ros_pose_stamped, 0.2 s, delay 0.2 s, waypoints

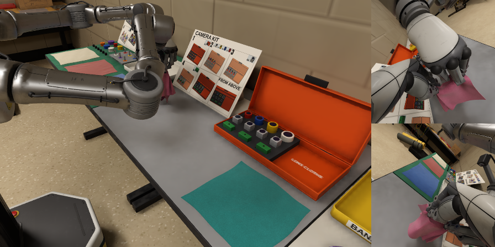R 638 -8 164, 9 1 -100, -10 100 0, 0, tips 18 46 134, 27 55 136, 6 50 133, -11 47 60. L 713 0 164, 0 0 -100, -10 99 0, 0, tips 18 -46 133, 28 -57 137, 5 -42 129, -11 -47 60. Base. Camera 225 -941 585, 44 70 -56, 85 -53 0
right_pose: {position: {x: 0.6379, y: -0.0082, z: 0.1644}, orientation: {x: -0.048, y: 0.998, z: 0.001, w: 0.046}}
right_gripper: {position: 0.0000}
right_thumb: {thumb_x: 0.0178, thumb_y: 0.0461, thumb_z: 0.1339}
right_index: {index_x: 0.0269, index_y: 0.0552, index_z: 0.1361}
right_middle: {middle_x: 0.0056, middle_y: 0.0499, middle_z: 0.1333}
right_ring: {ring_x: -0.0107, ring_y: 0.0468, ring_z: 0.0601}
left_pose: {position: {x: 0.7129, y: -0.0002, z: 0.1643}, orientation: {x: -0.050, y: 0.999, z: 0.000, w: 0.000}}
left_gripper: {position: 0.0000}
left_thumb: {thumb_x: 0.0179, thumb_y: -0.0461, thumb_z: 0.1334}
left_index: {index_x: 0.0280, index_y: -0.0575, index_z: 0.1367}
left_middle: {middle_x: 0.0055, middle_y: -0.0419, middle_z: 0.1291}
left_ring: {ring_x: -0.0107, ring_y: -0.0469, ring_z: 0.0602}
base: {forward: 0.0000, left: 0.0000, turn_left: 0.000}

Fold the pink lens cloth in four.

right_pose: {position: {x: 0.6374, y: -0.0087, z: 0.1663}, orientation: {x: -0.048, y: 0.998, z: 0.002, w: 0.046}}
right_thumb: {thumb_x: 0.0234, thumb_y: 0.0838, thumb_z: 0.1126}
right_index: {index_x: 0.0195, index_y: 0.0329, index_z: 0.1249}
right_middle: {middle_x: 0.0048, middle_y: 0.0341, middle_z: 0.1230}
right_ring: {ring_x: -0.0107, ring_y: 0.0469, ring_z: 0.0602}
left_pose: {position: {x: 0.7134, y: 0.0001, z: 0.1673}, orientation: {x: -0.050, y: 0.999, z: 0.002, w: 0.000}}
left_gripper: {position: 0.0005}
left_thumb: {thumb_x: 0.0224, thumb_y: -0.0816, thumb_z: 0.1136}
left_index: {index_x: 0.0187, index_y: -0.0324, index_z: 0.1251}
left_middle: {middle_x: 0.0048, middle_y: -0.0359, middle_z: 0.1251}
base: {forward: 0.0007, left: 0.0000, turn_left: 0.000}
